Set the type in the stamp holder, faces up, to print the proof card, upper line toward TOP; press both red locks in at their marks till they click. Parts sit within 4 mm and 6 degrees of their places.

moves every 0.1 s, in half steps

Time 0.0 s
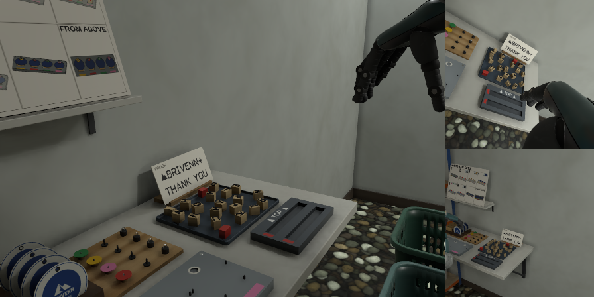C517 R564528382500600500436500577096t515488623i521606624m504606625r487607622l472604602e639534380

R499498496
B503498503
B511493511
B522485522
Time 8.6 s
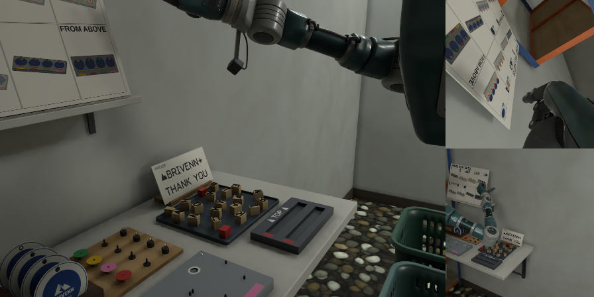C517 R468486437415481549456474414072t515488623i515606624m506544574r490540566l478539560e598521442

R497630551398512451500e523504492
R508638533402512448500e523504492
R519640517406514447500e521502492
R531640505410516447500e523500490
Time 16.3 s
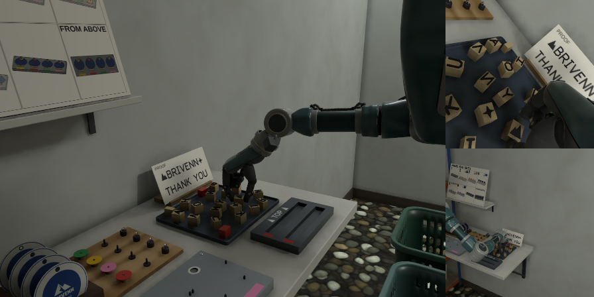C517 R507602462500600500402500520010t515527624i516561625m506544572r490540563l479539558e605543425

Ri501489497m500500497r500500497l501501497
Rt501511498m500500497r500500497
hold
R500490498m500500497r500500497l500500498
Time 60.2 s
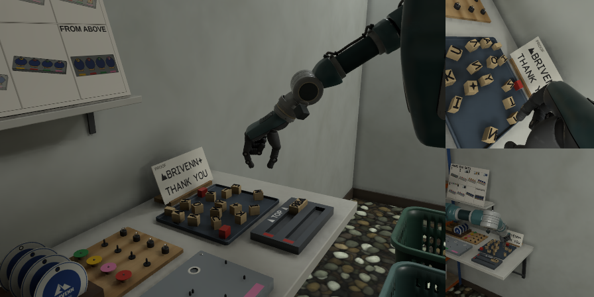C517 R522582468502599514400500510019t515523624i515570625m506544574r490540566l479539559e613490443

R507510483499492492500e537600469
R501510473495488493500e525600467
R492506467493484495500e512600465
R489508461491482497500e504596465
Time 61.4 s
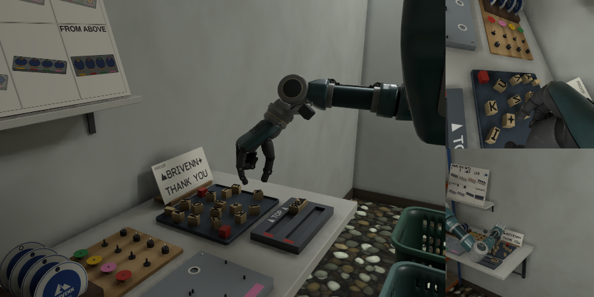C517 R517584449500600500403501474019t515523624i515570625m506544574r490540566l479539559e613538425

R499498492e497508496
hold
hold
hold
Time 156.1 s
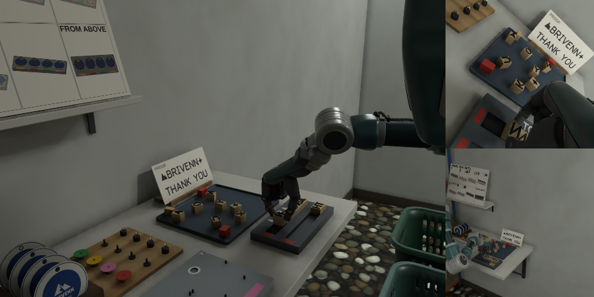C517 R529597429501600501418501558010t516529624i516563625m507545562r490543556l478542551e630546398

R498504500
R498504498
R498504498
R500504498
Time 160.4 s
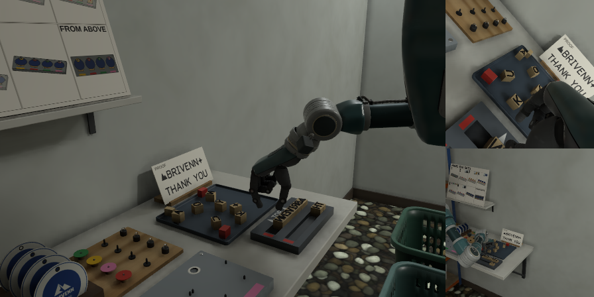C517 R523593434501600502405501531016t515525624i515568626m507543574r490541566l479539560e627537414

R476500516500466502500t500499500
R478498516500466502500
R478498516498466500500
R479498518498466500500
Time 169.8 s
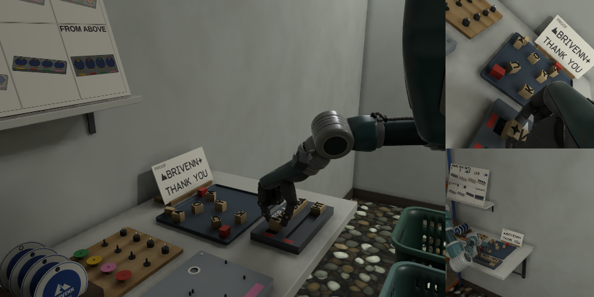C517 R526598425500600499417500556010t515529624i515563625m507545563r490542556l478542551e629543404

R500500500502502500500
R498498502504504497500
hold
R498502498
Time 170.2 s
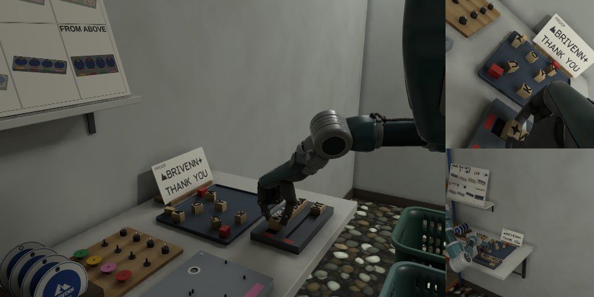C517 R526598425501600501418501557010t515529624i515563625m507545563r490542556l478542551e628544403

R500504498
R500504498
R500504500
R500504500
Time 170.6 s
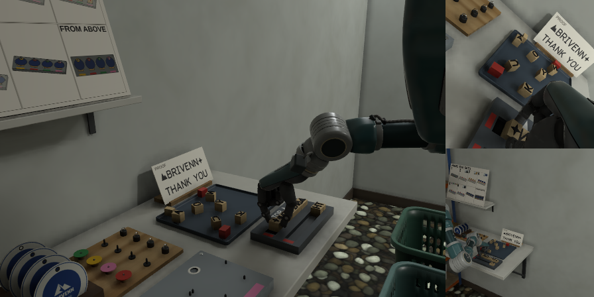C517 R526599425501600501418501557010t515529624i515563625m507545563r490542556l478542551e628544403

R500504500
hold
R502502500
hold
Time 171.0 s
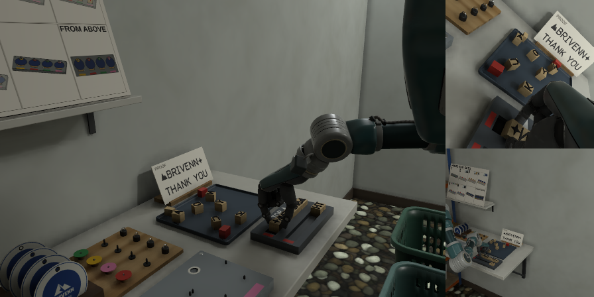C517 R527600426501600501418501557010t515529624i515563625m507545563r490542556l478542551e629544403

hold
R500500500t500510497r499501499
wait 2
Rt500508498i501493498
Rt500503500i500498500
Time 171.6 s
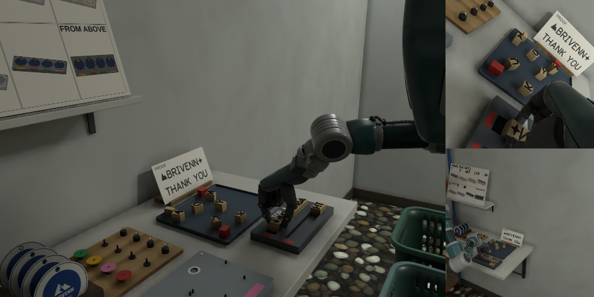C517 R527600426501600501418501557010t515529624i515563625m507545563r490543556l478542551e629544403

Rt500499500i500501500
Rt500499500i500501500
Rt500498500i500501500
Rt500498500i500502500
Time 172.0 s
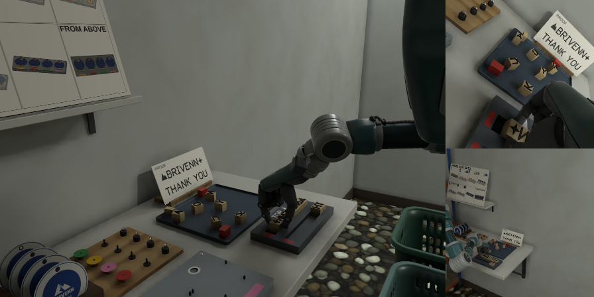C517 R527600426501600501418501557014t515526624i515565626m507545563r490543556l478542551e629544403

Rt500498500
Rt500499500i500502500m500500502r500499502l500499501
Rm500499506r500498504l500499503
Ri500501500r500499503l501498506
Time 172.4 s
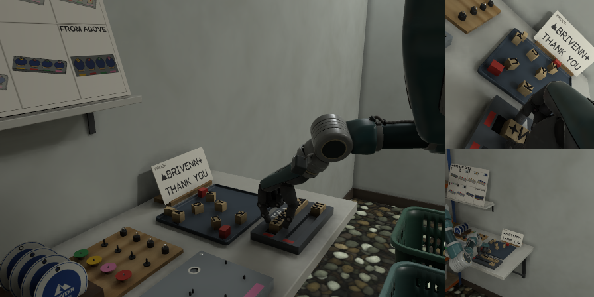C517 R527600426501600501418501557016t515525624i515567626m507544567r490541558l478541553e629544403

Rm499501504r500499506l500499504
Rm499501504l500500502
Rm500500502r500500504l500500502
R500498498m500500502r500500502
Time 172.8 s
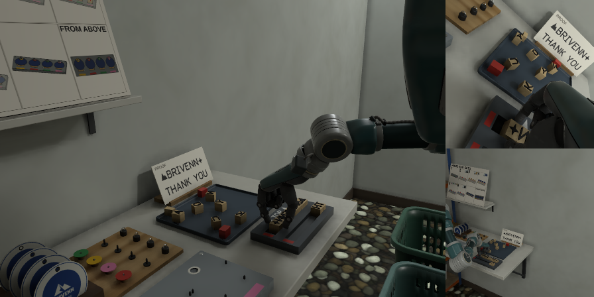C517 R527600426501600501418501557016t515525624i515568626m506544571r490541564l478540557e629544403

R500488498m500500502r500500502
R500478498l501500502
R500474498m500500502
R496476499
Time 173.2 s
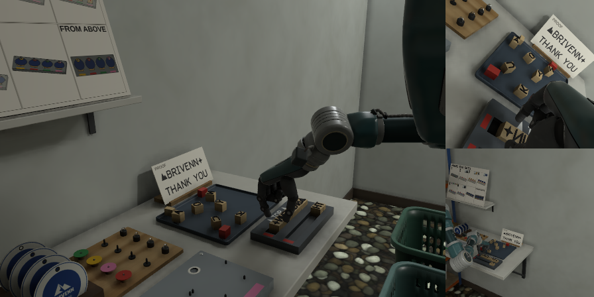C517 R527595426501600501418501557016t515525624i515568626m506544573r490541565l479540559e629543404

R476482504500498500500m500499501l500499501
R457488509500496500500m500499501
R446494514
R442498516500496500500i500501500
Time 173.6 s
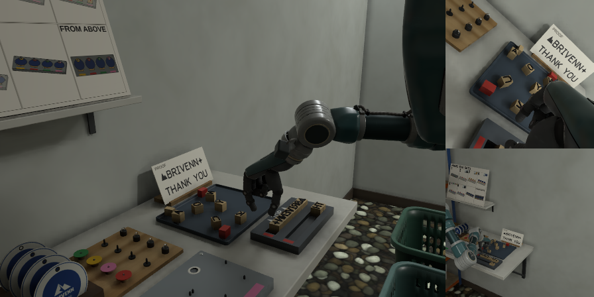C517 R518593429501600501417501556016t515525624i515568626m506543574r490541566l478539560e622546409

R442500516
R444500518500496500500
R444498516500496500500
R444498514500496502500
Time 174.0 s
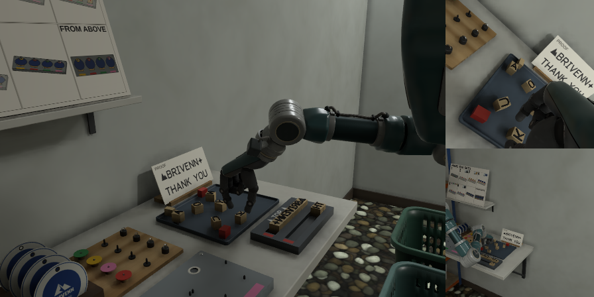C517 R505593433502600501415501553016t515525624i515569626m506543574r490541566l478539560e609551414

R442500514500496502500
R442500514500496500500
R442502514500496500500
R441502512500496502500
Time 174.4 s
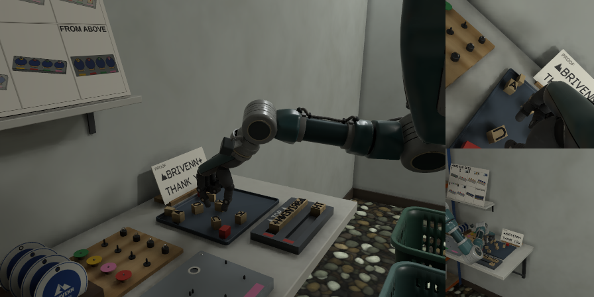C517 R492594437502600500414501550016t515525624i515569626m506543574r490541566l478539560e596554416

R443500512500496502500
R446496514500496502500
R446496515500496502500
R444496516
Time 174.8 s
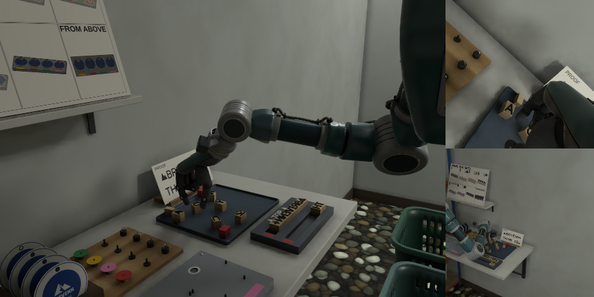C517 R480594440501600500412501548016t515525624i515569626m506543574r490541566l478539560e584556418

R446500514500496500500
R451504511
R470514503500498502500
R490520500
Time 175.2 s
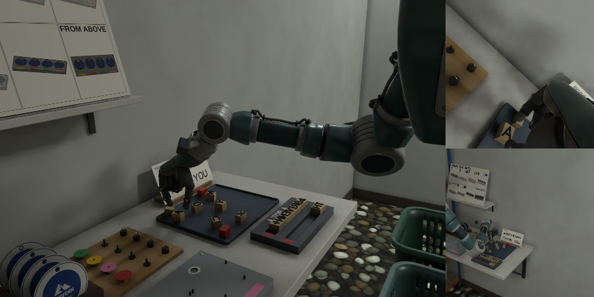C517 R471596442501600500411501546016t515525624i515569626m506543574r490541566l478539560e574556418

R500514498
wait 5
R501498496
hold
R502498498
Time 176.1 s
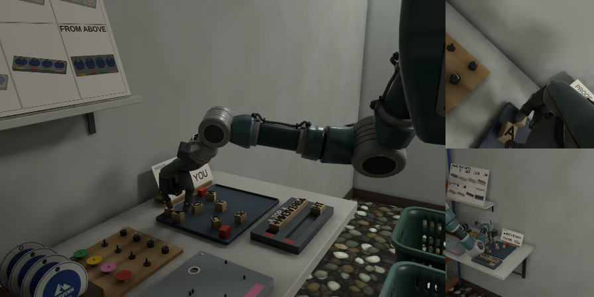C517 R471597442500600500411500546016t515525624i515569626m506543574r490541566l478539560e574557417

R502498498
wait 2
R499502496
R499506496
R499508496
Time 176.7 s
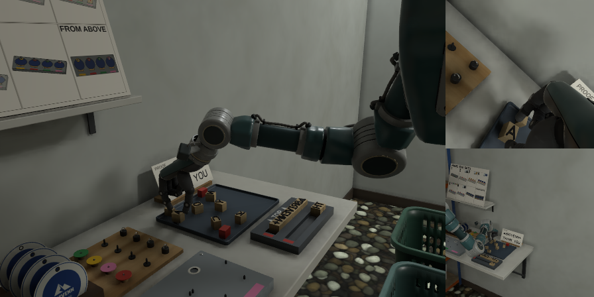C517 R471598442500600500411500546016t515525624i515569626m506543574r490541566l478539560e574557417

R500506498
R500506498
R500506498
R500508498
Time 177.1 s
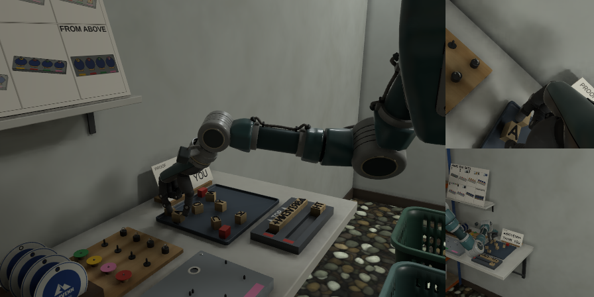C517 R471600442500600500411500546016t515525624i515569626m506543574r490541566l478539560e574557417

R500506498
hold
R501500496
hold
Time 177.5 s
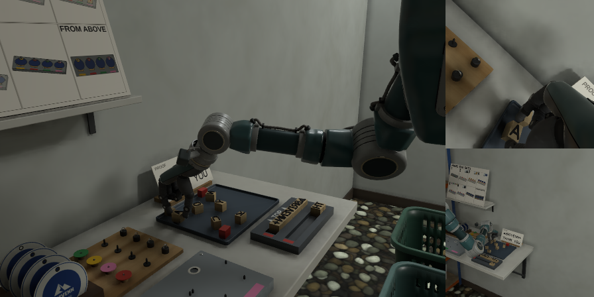C517 R471601442500600500411500546016t515525624i515569626m506543574r490541566l478539560e574558416

hold
R500500498
R500502500t500503500i500496500
Rt500505500i500494500
R500498498t500505500i500494500
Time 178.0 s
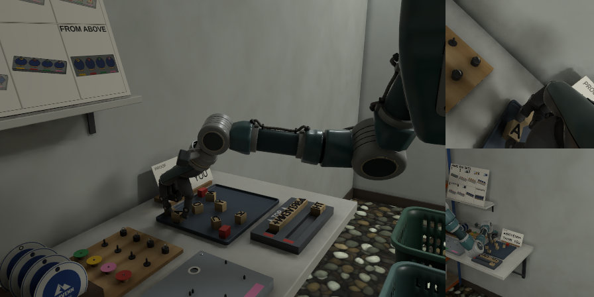C517 R471601442500600500411500546012t515528624i515566626m506543574r490541566l478539560e574558416

Rt500505500i501493500
Rt500503499i500495498
Rt500508498i501491497m500500497r500500498l501501498
Rt501511497i501490497r500500497
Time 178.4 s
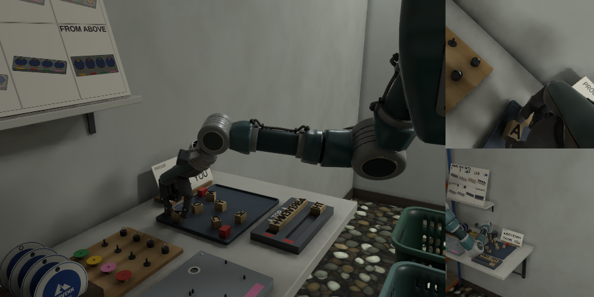C517 R471601442500600500411500546010t515528625i515563625m506543573r490541565l479539559e574558416

Rm500500497l501500497
Rt501512497i502490497m500500497r500500497l501500497
Rt501511497m500500497r500500497
Rm500500497l500500498
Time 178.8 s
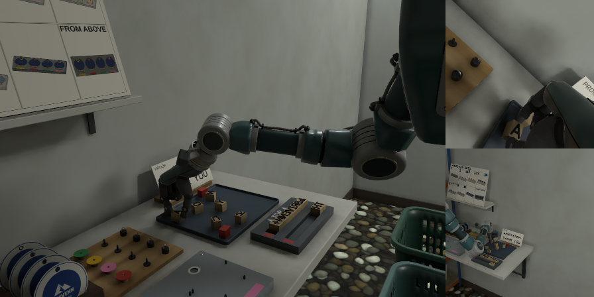C517 R471601442500600500411500546009t515529624i516563626m507544569r490541561l479539556e574558416

Rm500500497r500501497l500500498
R502488498
R502476498m500500497r500501497l500501498
R500470500
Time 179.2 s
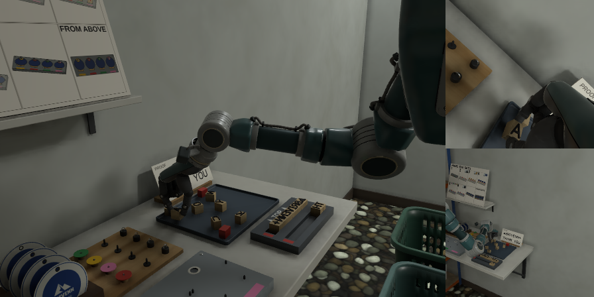C517 R471599442500600500411500546009t515529624i516563626m507544566r490541558l479540553e574557417

R500470498
R506470497m500501498r500501498l500501499
R513474496
R534482494
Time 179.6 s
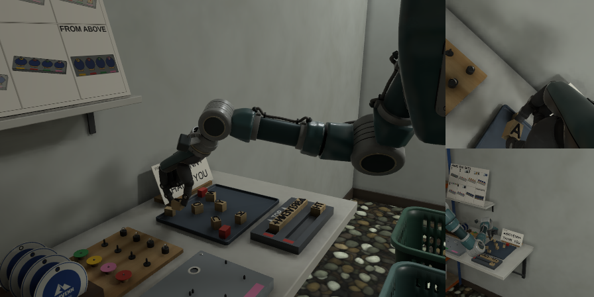C517 R472593442500600500411500546010t515529624i516563626m507545563r490542556l478541552e575556418

R554492495500502500500
R566498495500504500500
R566500495500504500500
R562498497
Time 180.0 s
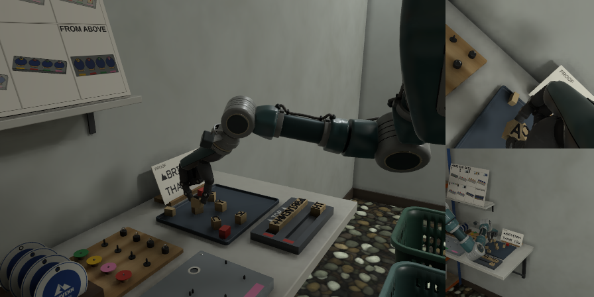C517 R485592441500600500412500548010t515529624i516563626m507545563r490542556l478541551e588555419

R561498500500504500500e563480509
R562498497e564478505
R564500493500504498500
R564500493
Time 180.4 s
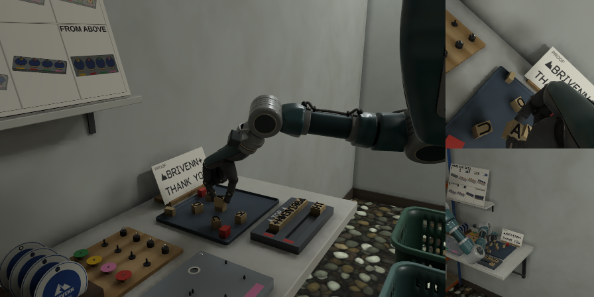C517 R496592441500600500413500550010t515529624i516563626m507545563r490542556l478541551e601551419

R564500495500502500500
R564500497500504500500
R564502497
R562504495500504500500
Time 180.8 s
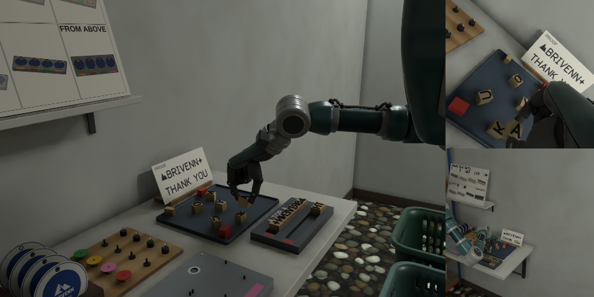C517 R512592441500600500415500552010t515529624i516563626m507545563r490542556l478541551e615545417

R562504495
R562500495500504498500
R562498497
R562498497500502500500
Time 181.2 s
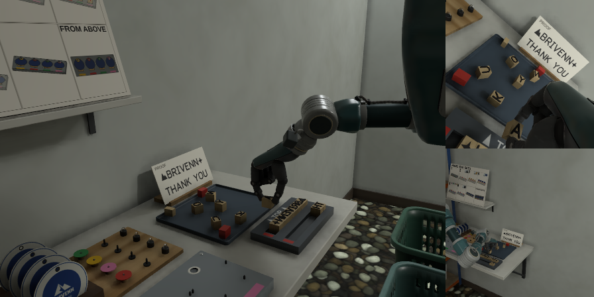C517 R526592440500600500416500554010t515529624i516563626m507545563r490542556l478541551e628537413

R564500495502504500500
R564500493
R564502495500504500500
R562500495
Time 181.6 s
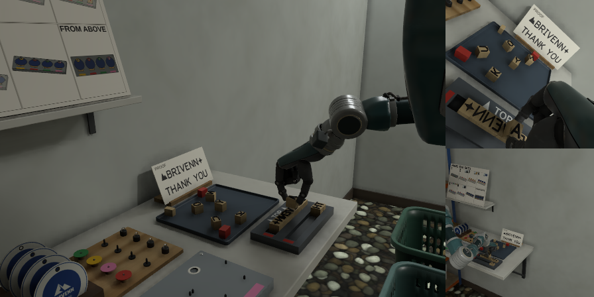C517 R538592440500600500417499556010t515529624i516563626m507545563r490542556l478541551e639530405

R558500496500504498500
R546506496
R532514497
R516520499
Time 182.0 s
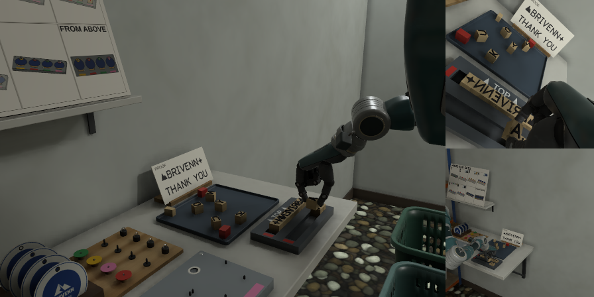C517 R550594439500600500418500558010t515529624i516563626m507545563r490542556l478541551e645525398

R502522502
R498516500
Rt502511497r500501500l500501499
hold
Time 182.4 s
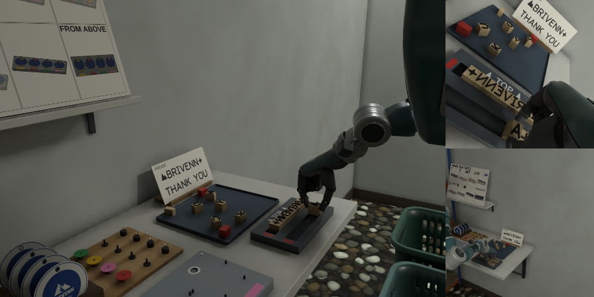C517 R551597439500600500418500558010t515529624i516563626m507545563r490543556l478542551e645526398

hold
hold
hold
R496500501
hold
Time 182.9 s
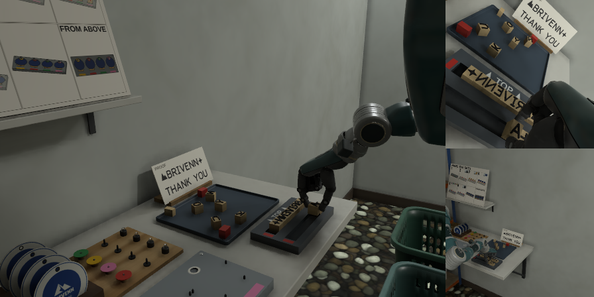C517 R550597440500600500418500558010t516529624i516563626m507545563r490543556l478542551e645527398

hold
hold
R499500496502500500500
R499502496504500499500
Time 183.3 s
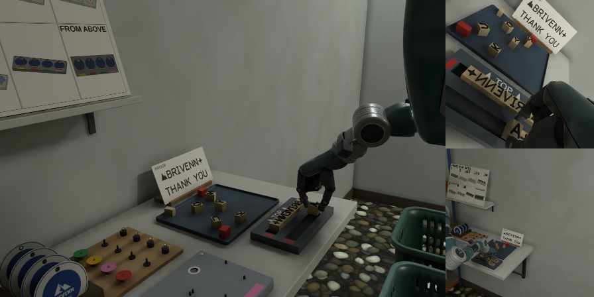C517 R550597440500600501418500558010t516529624i516563626m507545563r490543556l478542551e645527398

R499504496
R499508496502500500500
R497508496
R498508498
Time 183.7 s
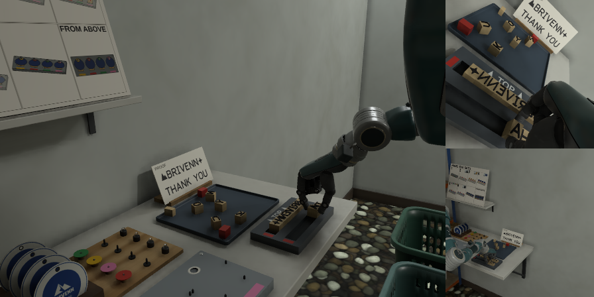C517 R550599439501600502418499558010t516530624i516564626m507545563r490543556l478542551e645528396

R498508498
R496506501
R498504500
hold
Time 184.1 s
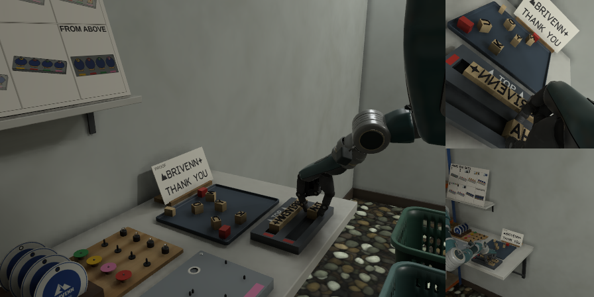C517 R550600439501600502418499558010t516529624i516563626m507545563r490543556l478542551e644529396

R500502500
R500502500
hold
hold
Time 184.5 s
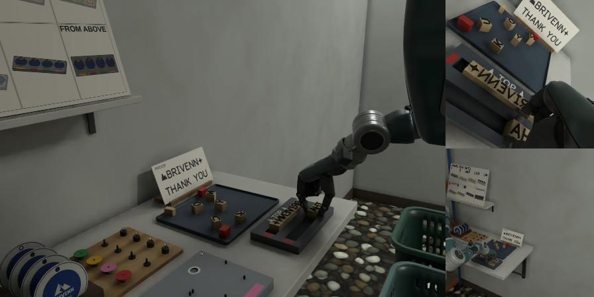C517 R550600440500600502418499558010t516529624i516563626m507545563r490543556l478542551e644529396

R500500500
hold
R500502500
hold
hold
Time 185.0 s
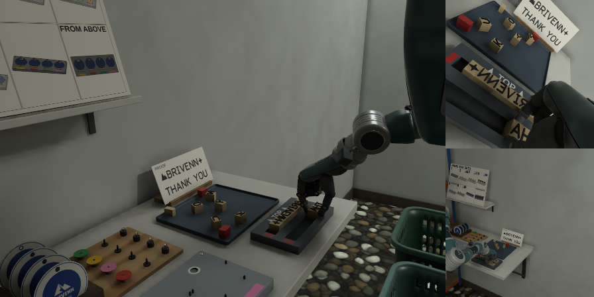C517 R551600440500600502418499558010t516529624i516563625m507545563r490543556l478542551e644529397

Rt500505499i500495499
Rt500499500i500499500
Ri500501500
Rt500499500i500502500
Rt500498500i500503500
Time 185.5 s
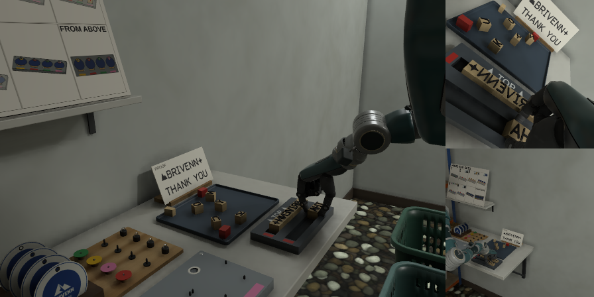C517 R551600440500600502418499558012t516528624i516564626m507545563r490543556l478542551e644529397

hold
Rt500498500i500502500
Rt500498500
Rt500498500i500502500
Rt500498500
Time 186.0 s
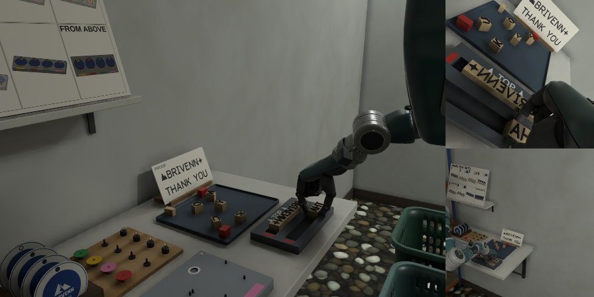C517 R551600440501600502418499558015t516526624i516567625m507545563r490543556l478542551e644529397

R500500498t500498500
hold
hold
R498488498t499502500i499498500m499499511r500497510l501497509
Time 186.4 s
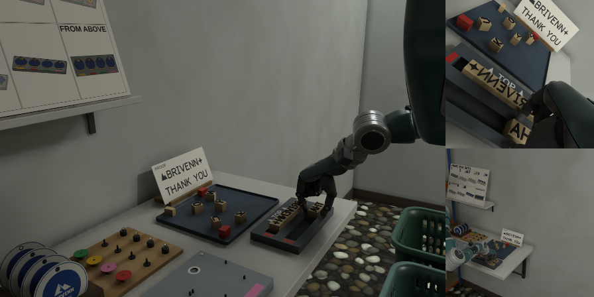C517 R551600440501600502418499558016t516525624i516567625m507545563r490543556l478542551e644529396

R498478500t500506499i500494499m500499510r500497508l501497508
R498472502t500510498i501490497m500500503r500499503l501499503
R496472503t500499500i500502500m500500502r500500502l500500502
R481478507500496500500t499496501m500500502
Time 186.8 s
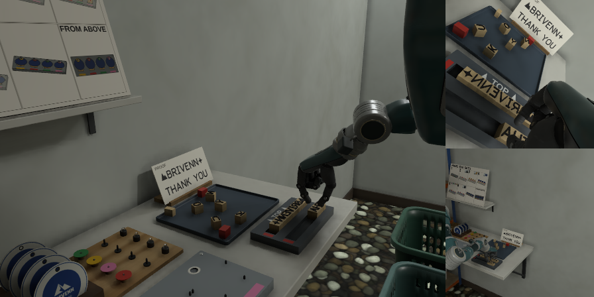C517 R550595441501600502418499558009t515530623i516563624m506543572r490540564l479539558e645526398

R464486512500492500500
R449494521500492500500m500500502r500500502
R443498524498490500500t500499500e461498568
R442500526500490500500e457494570
